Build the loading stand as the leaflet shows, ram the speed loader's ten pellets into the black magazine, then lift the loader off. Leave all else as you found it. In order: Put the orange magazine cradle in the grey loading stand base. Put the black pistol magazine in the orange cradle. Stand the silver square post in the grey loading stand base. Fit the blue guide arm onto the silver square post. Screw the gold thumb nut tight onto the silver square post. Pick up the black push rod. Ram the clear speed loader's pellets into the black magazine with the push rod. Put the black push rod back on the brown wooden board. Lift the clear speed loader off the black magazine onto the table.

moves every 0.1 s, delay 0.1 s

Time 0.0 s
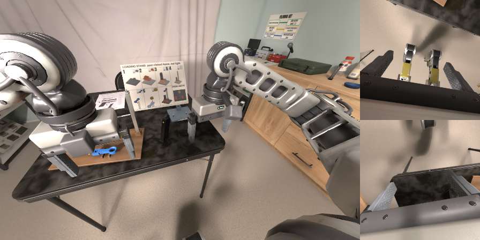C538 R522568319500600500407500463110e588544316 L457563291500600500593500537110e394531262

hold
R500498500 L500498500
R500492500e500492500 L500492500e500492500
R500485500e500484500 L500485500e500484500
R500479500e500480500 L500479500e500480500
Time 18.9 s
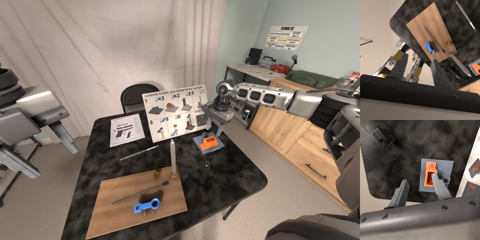C538 R539600355490599491432499574050e597540310 L440551284500600500555500583050e383512242

R486506447493483505500
R488515456495486503500
R491519471496490502500
R495516484497495501500e500502500
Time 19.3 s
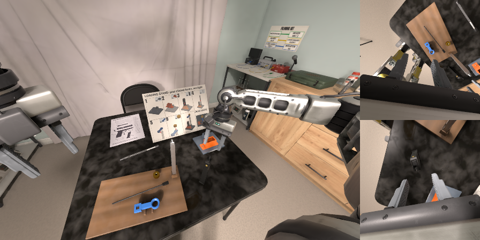C538 R533601333487597480415499553050e602541306 L440551284500600500555500583050e383512242

R498508493
hold
hold
hold
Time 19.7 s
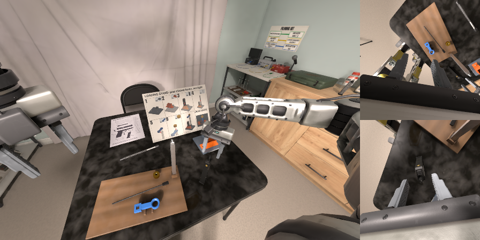C538 R532605329487597477413500549050e601541306 L440551284500600500555500583050e383512242

R499513498500499500500
R497526495
R496531494500499500500
R496530494
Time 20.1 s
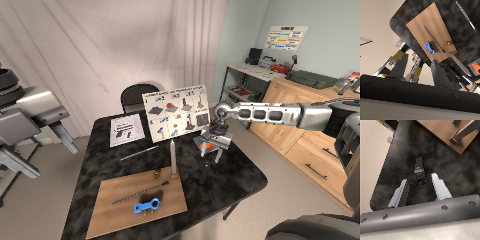C538 R531612327487596477412500548050e601543307 L440551284500600500555500583050e383512242

R497527494
R497522495
R498512497
hold
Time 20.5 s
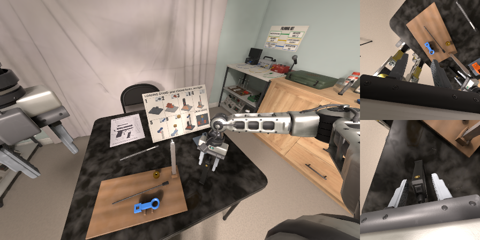C538 R529623325487596477412500548050e598548308 L440551284500600500555500583050e383512242

hold
R500500500500500500460
R500500500500500500460
R500500500500500500460
R500500500500500500479
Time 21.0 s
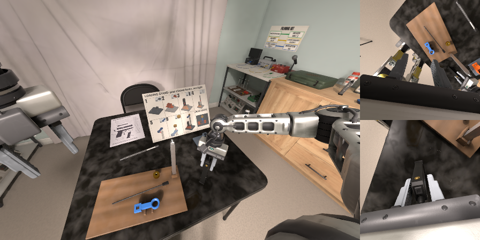C538 R529624325487597477412500548021e598548308 L440551284500600500555500583050e383512242

R500499500
R500494500
R500488500
R500484500
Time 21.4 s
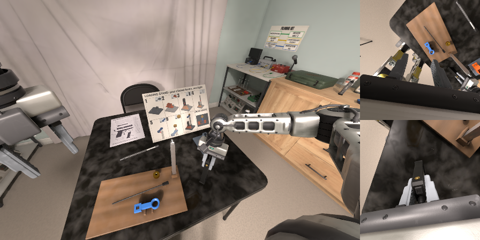C538 R530622325488597477412500548021e598548307 L440551284500600500555500583050e383512242

R500484500
R500490500
hold
hold
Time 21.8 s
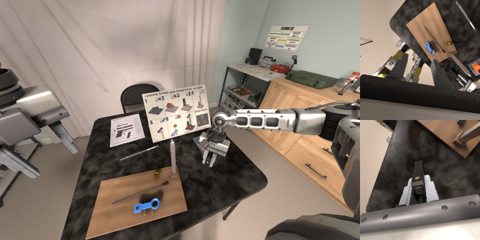C538 R530617325487597477412500548021e600546307 L440551284500600500555500583050e383512242

R501485503501503500500
R501470507502507499500
R503463515504510498500
R506464523504513497500
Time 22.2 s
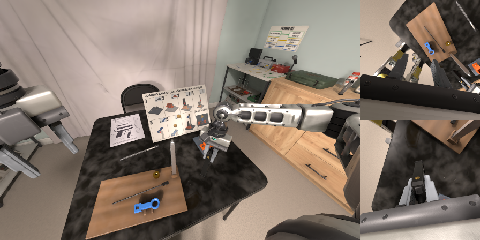C538 R530609327487597481416500554021e601544306 L440551284500600500555500583050e383512242

R510469534505517496500e500487502
R512475545506520495500e495489506
R515484553506521494500e488494511
R516493558505522493500e485497513
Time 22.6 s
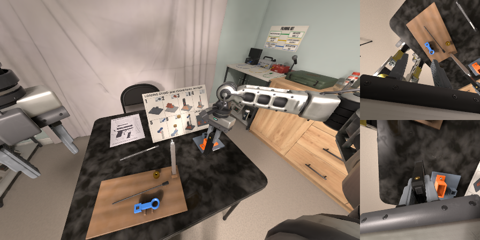C538 R535597344490599492434500575021e600539307 L440551284500600500555500583050e383512242

R516503556505520493500
R515511549504517494500
R511516534503512496500
R506517519502506498500
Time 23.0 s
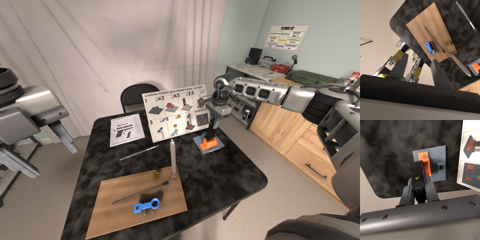C538 R541599367498600499458500591021e592539314 L440551284500600500555500583050e383512242

R502511508501502499500
hold
hold
hold
R501504500500500499500
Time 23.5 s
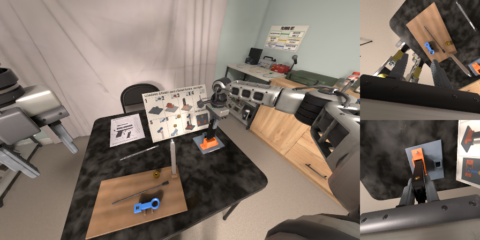C538 R542603370499600500461499592021e589540315 L440551284500600500555500583050e383512242

R501509499
R500513499
R500515499
R500517500
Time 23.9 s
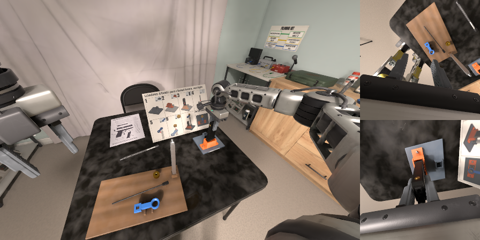C538 R542606370500600500461500592021e589542315 L440551284500600500555500583050e383512242

R500518500
R500514500
R500509500501501500500
R500504500
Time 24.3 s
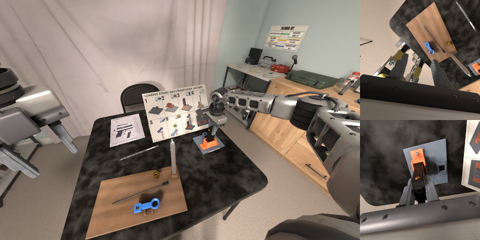C538 R542614370500600500461500592021e588545316 L440551284500600500555500583050e383512242

R500501500500500500500
R500500500
hold
R500501500500500500529
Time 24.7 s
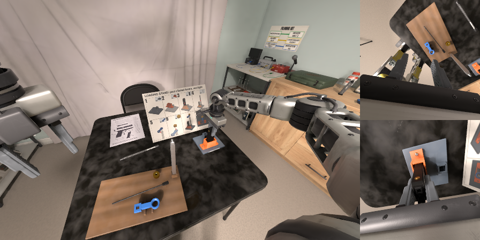C538 R542615370500600500461500592021e588545316 L440551284500600500555500583050e383512242

hold
hold
hold
R500497500
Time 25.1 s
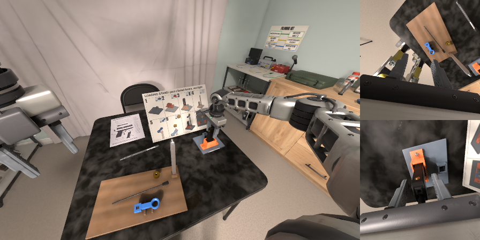C538 R542615370500600500461500592050e588545316 L440551284500600500555500583050e383512242

R500485500
R500472500
R500464499
R499460499500500500496
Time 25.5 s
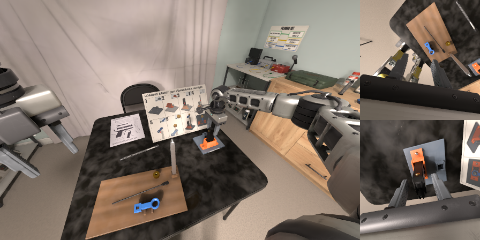C538 R542609370500600501461499592050e589543315 L440551284500600500555500583050e383512242

R497458498500501500500
R495458495
R491461490499501499500
R485464486499502500500
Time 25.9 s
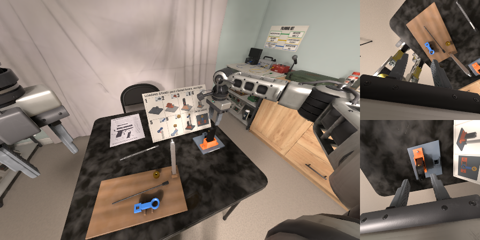C538 R541591369500600501462499593046e590537315 L440551284500600500555500583050e383512242

R479467482500502500500e496487503
R475470478500503500500e494487503
R468476472499503500500e491491505
R463481467499503500500e485492508
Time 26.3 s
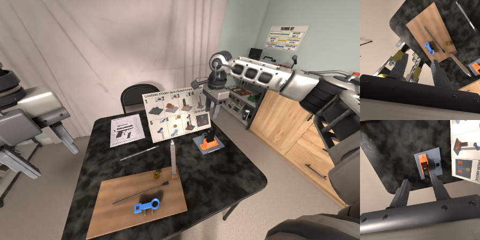C538 R533576361500600501465499594046e589532316 L440552284500600500555500583050e383512243

R459485464500503500500
R457490461500503500500
R456497461499503500500
R456503461499504500500
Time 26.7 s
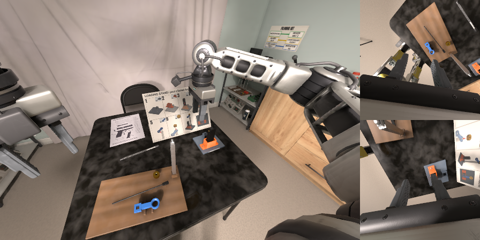C538 R515569345500600501470499595046e581529320 L440551284500600500555500583050e383512242

R458509463
R463513467500502501500
R474516476
R485516486500501500500
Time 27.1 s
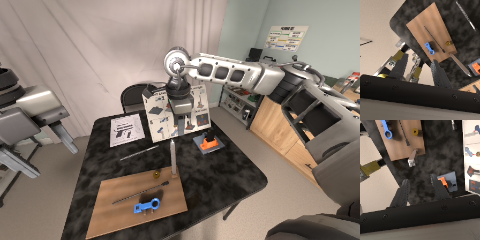C538 R497572328501600501474499597046e568529325 L440551284500600500555500583050e384512243

R493510494
hold
hold
hold
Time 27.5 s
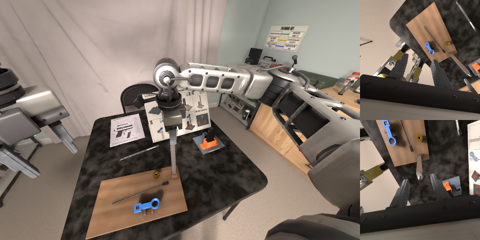C538 R493577324501600501475499597046e564531325 L440551284500600500555500583050e384512242

hold
R500512500499501501500
R500525500
R501530500
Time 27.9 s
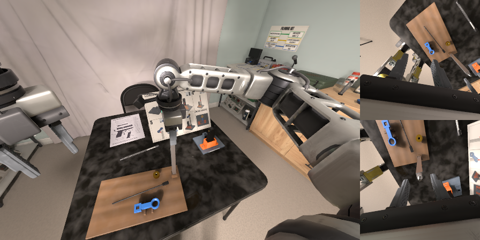C538 R492579325500600500475500597046e564532325 L440551284500600500555500583050e384512243

R500529499
R500526499e502510499
R500521500e502507499
R500512500e500502500
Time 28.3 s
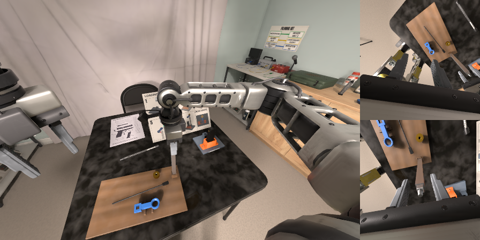C538 R493592324500600500476500597046e565538325 L440551284500600500555500583050e383512242

Re500502500
hold
hold
hold
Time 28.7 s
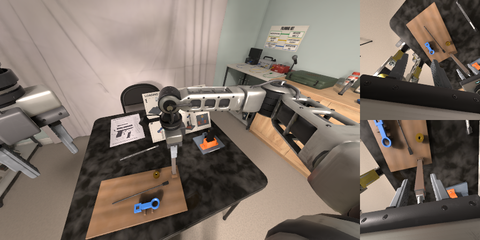C538 R493594324500600500476500597046e565539325 L440551284500600500555500583050e383512242

R500500500500500500460
R500500500500500500460
R500500500500500500460
hold
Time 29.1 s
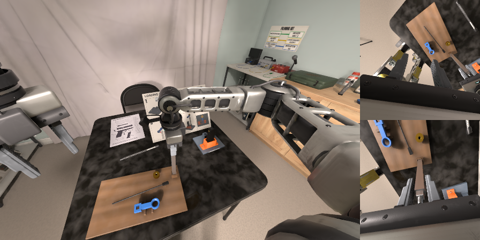C538 R493594324500600500476500597015e565539325 L440551284500600500555500583050e383512242

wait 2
R500495500
R500486500
R500479501
R500477500
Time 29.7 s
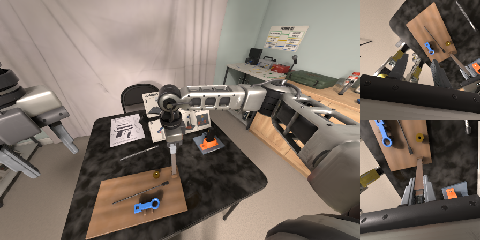C538 R493592324500600500476500597015e565538325 L440551284500600500555500583050e383512242

R500483500
R500492500
hold
hold
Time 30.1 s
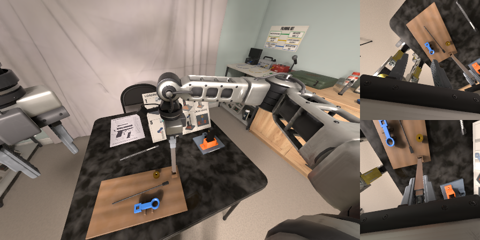C538 R493585324500600500476500597015e565535325 L440551284500600500555500583050e383512242

R498493509500503500500
R498487520500508500500
R499485535500514500500
R501487549500520500500
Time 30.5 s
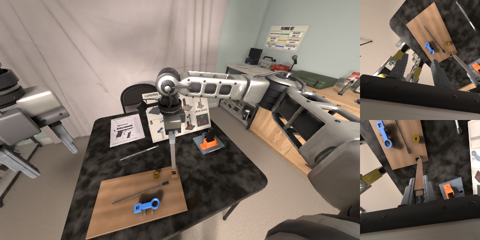C538 R492582329500600500481500598015e564534325 L440551284500600500555500583050e383512242

R507491557500525500500
R514494557501528500500
R521497554501530500500
R526498550501532500500
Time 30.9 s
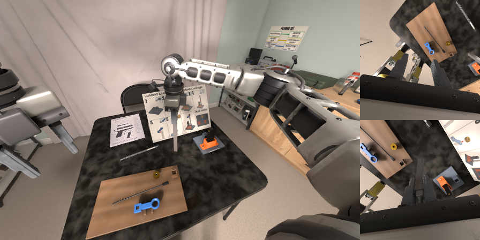C538 R495578352500600499517501598015e562532326 L440551284500600500555500583050e383512242

R532500546501532500500
R538502542501531499500
R545503536500531499500
R550504531500530500500
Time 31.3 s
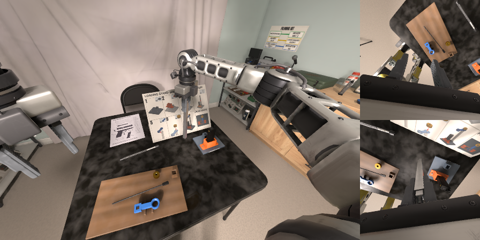C538 R509578373500600499561501579015e563531326 L440551284500600500555500583050e383512242

R554507526501527500500
R553509519501524499500
R542510511500517499500
R528510505500510500500
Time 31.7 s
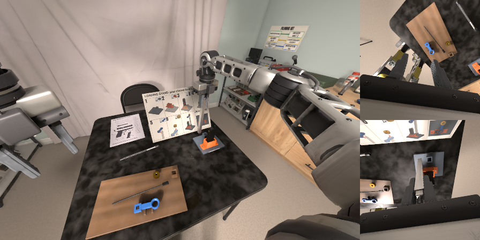C538 R531581384500600500588500547015e570532324 L440551284500600500555500583050e383512242

R514506502
R504501500500501500500
hold
R499499500
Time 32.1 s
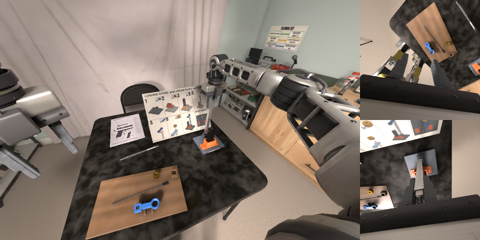C538 R539584386499600500592501538015e574534323 L440551284500600500555500583050e383512242

R499500500
R499504501
R499510501501500499500
R499515500
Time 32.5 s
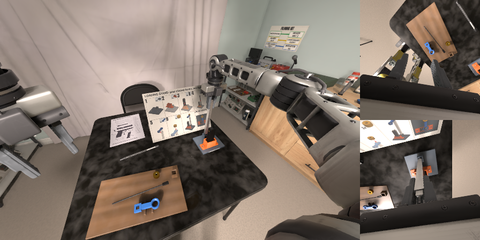C538 R539585386499600500592501538015e574534323 L440551284500600500555500583050e383512242

R500517500
R500515500
R500511500
R500508500
